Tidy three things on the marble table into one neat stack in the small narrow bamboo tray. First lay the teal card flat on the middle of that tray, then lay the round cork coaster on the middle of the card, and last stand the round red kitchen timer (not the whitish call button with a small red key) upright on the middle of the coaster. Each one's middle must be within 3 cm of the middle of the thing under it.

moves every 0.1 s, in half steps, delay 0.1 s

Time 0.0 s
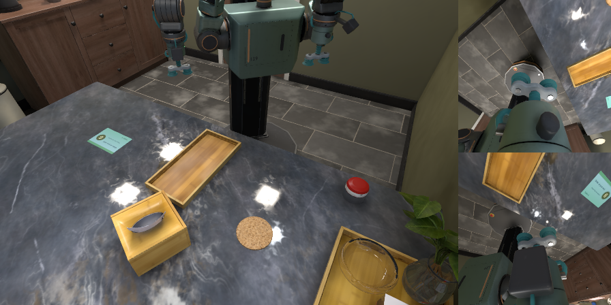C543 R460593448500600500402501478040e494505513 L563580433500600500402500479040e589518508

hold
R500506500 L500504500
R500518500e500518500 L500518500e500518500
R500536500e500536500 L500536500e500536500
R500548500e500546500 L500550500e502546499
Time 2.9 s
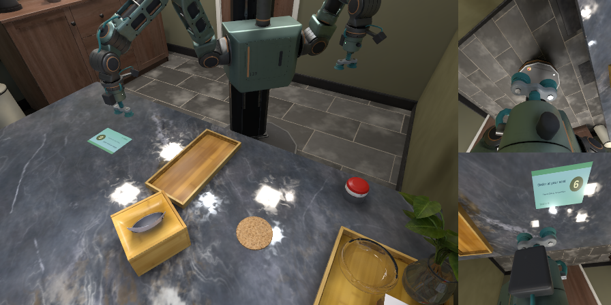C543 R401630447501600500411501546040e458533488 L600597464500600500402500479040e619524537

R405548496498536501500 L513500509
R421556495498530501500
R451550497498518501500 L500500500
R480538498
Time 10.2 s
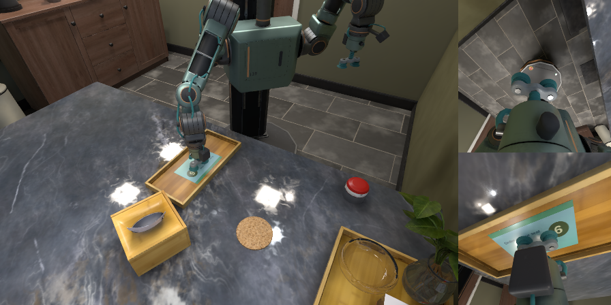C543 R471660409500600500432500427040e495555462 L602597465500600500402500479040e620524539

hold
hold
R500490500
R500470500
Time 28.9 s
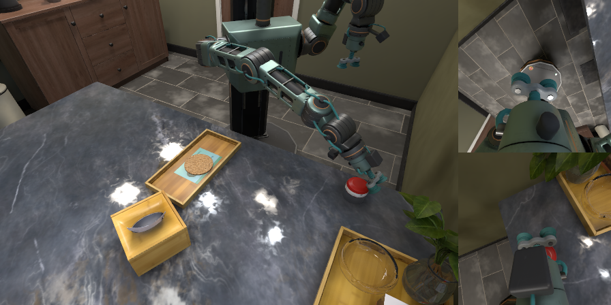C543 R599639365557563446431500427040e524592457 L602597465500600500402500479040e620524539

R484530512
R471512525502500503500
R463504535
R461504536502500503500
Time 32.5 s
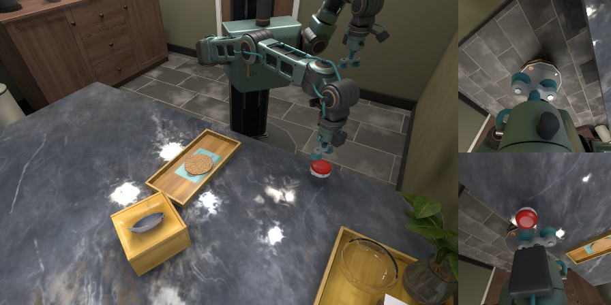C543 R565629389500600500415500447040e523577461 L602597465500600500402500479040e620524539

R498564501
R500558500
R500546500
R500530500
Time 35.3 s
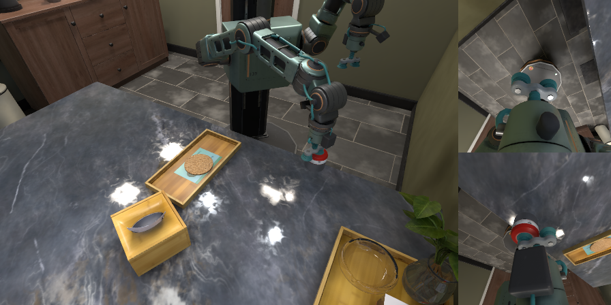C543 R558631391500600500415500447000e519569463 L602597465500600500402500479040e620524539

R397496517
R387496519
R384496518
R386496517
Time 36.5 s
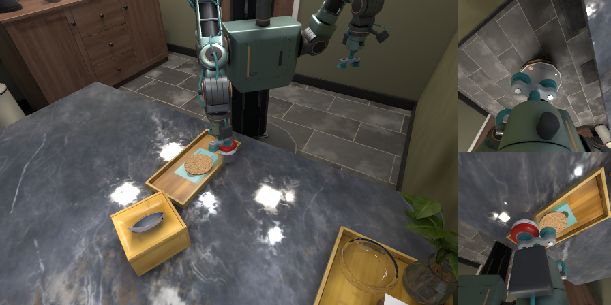C543 R488630402501600500415501447000e484540474 L602597465500600500402500479040e620524539

R395516516
R406530516
R440540509
R478544502
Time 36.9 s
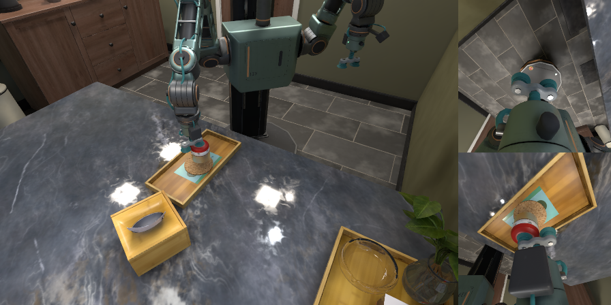C543 R467635406501600500415501447000e475539475 L602597465500600500402500479040e620524539

R499536498
R502524499498500501530
R501510502
hold
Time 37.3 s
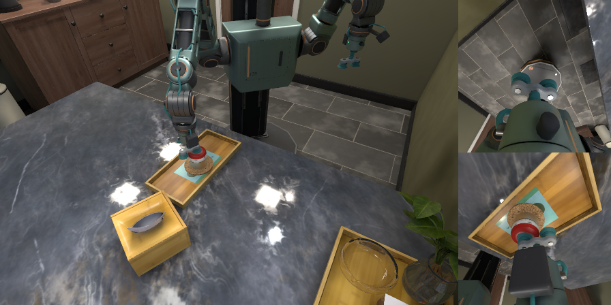C543 R466641406502600501415502447000e473542472 L602597465500600500402500479040e620524539

hold
hold
hold
hold
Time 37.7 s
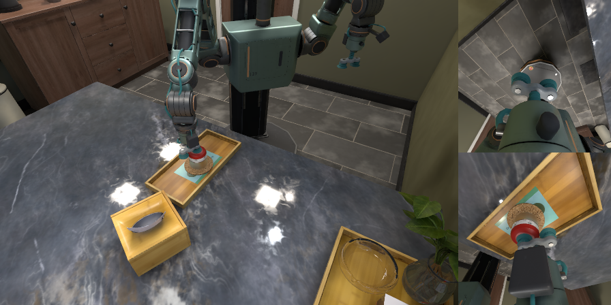C543 R466642406500600500415500447040e474542472 L602597465500600500402500479040e620524539

R500490500
R500474500
R501450502
R501428509
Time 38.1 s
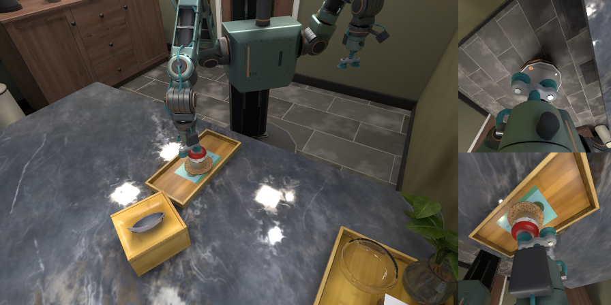C543 R466638406500600500415500447040e474541473 L602597465500600500402500479040e620524539

R502414522
R502412537e496458561
R503422546
R504434547
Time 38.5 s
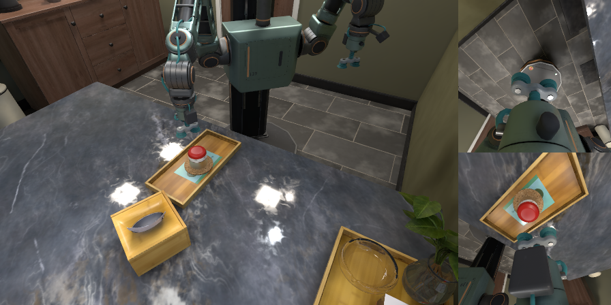C543 R467621411500600499415500447040e474533483 L602597465500600500402500479040e620524539

R502454537
R502470525503502501500
hold
R501498502
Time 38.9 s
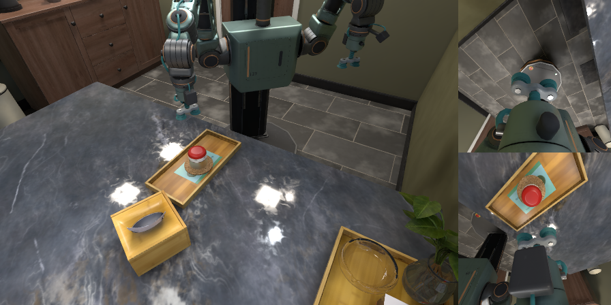C543 R467612418500600500415500448040e475528494 L602597465500600500402500479040e620524539

R500500500
hold
hold
hold
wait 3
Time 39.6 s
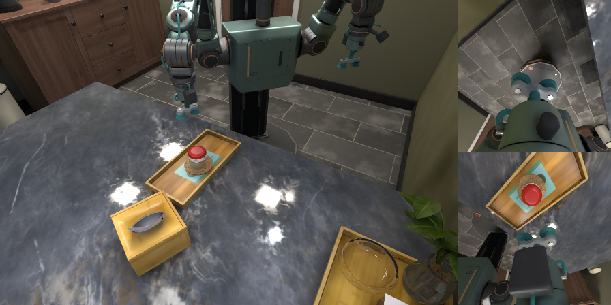C543 R467612418500600500415500448040e475528494 L602597465500600500402500479040e620524539

hold
hold
hold
hold
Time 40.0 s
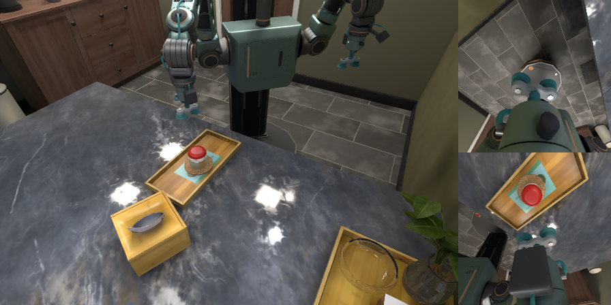C543 R467612418500600500415500448040e475528494 L602597465500600500402500479040e620524539

hold
hold
hold
hold
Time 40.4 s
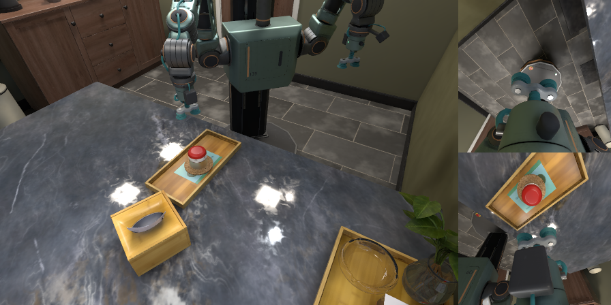C543 R467612418500600500415500448040e475528494 L602597465500600500402500479040e620524539

done
